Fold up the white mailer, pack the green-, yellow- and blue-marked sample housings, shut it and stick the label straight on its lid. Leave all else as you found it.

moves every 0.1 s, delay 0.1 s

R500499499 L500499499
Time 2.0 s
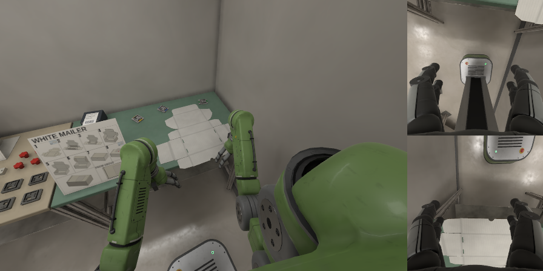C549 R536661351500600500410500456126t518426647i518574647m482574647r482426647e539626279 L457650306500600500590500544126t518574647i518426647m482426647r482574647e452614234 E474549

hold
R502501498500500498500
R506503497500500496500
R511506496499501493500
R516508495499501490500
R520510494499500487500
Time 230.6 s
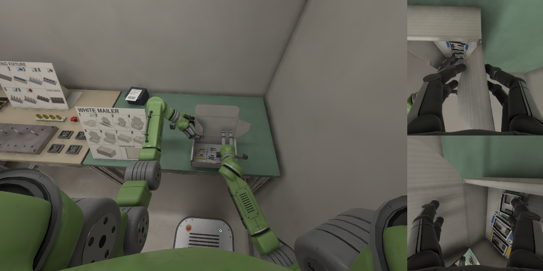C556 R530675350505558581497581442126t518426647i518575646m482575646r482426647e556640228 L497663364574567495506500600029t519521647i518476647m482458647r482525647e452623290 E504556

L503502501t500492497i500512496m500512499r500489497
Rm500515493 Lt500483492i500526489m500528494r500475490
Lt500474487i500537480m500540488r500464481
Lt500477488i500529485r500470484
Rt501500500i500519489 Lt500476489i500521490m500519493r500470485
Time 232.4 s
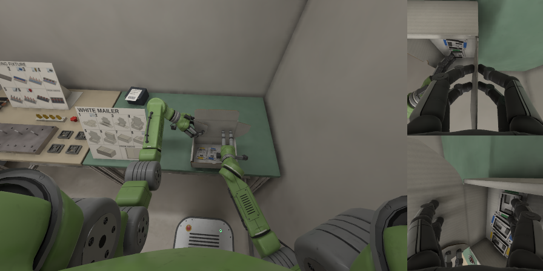C556 R530675349505558582497582442126t519426647i518574646m482574646r482426647e557640227 L497664364575566497505499600000t519509644i518493643m482489640r482509644e452624290 E504556

hold
Rt499501500r500498500
Lt500489495i500511495m500508496r500486494
Lt501500500i500501500m500500501r500499500
Rm500515493r500498499 Lt500501500i500499500m500499500r500501500
Lt500501499i500499500m500498500r500501499
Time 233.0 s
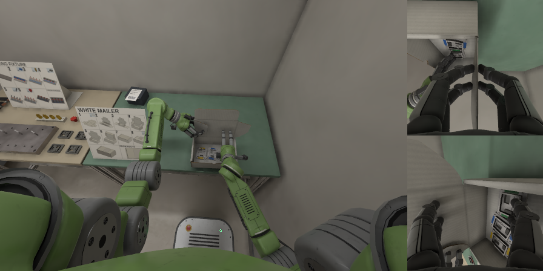C556 R531675349505558581497582442126t518427647i518574647m482574646r482426647e557640228 L497663364575566497505499600002t519511645i518492643m482489641r482511645e452624290 E504556

Rt500499500 Lt500501499i500498500m500498500r500500499
Lt500501499i500497500m500497500r500501499
Rr500498499 Lt500511501i500486502m500487503r500509501
Rm500514493 L501501502t500520502i500478503m500475505r500519502
Rr500500499 Lt500523501i500476502m500466504r500525501
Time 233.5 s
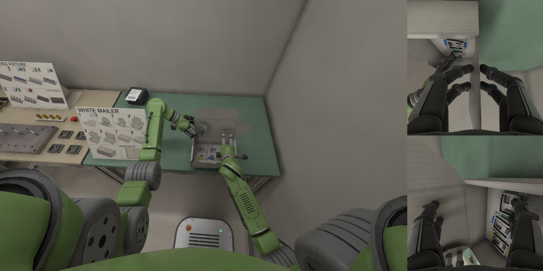C556 R530675350505559581497581442126t518426647i518575647m482574647r482425646e556640228 L497663364575566496505499600019t519519645i518484644m482480643r482518645e452624290 E504556

Ri500517491r500501501 Lt500518501i500480502m500465501r500520501
Li500488501m500472498r500511500
Lm500490499
Rr500501500 L494500501499500504500i500497500m500508501
L482497499500500511500i500498500m500515502
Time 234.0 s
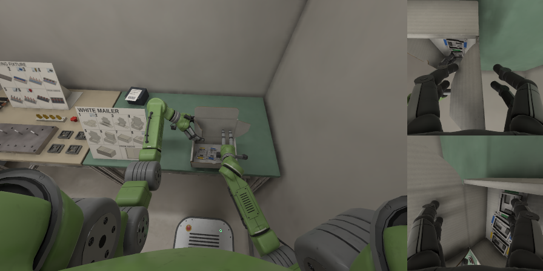C556 R530675350505559581497581441126t518426647i518575647m482574647r482425647e556640228 L497663364575566496506499600065t519541647i518460647m482441645r482541646e452623290 E504556

L472496499501500517500i500498500m500514501
L468497500501501521500i500499500m500511501
L466496498501501523500i500501500m500509500
L466494492501500525500i500501500m500507500
Rm500513493 L467493480502499525500m500505500
